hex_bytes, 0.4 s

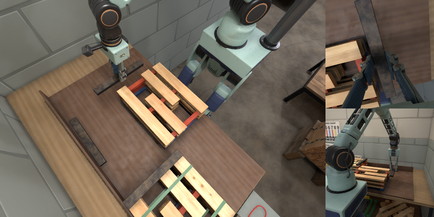R -131 569 411, -3 100 2, -69 -3 72, 30. Base. Camera 1535, 8 91 42, 100 -8 0

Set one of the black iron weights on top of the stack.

53F5C072D8177F2813DA5800800800
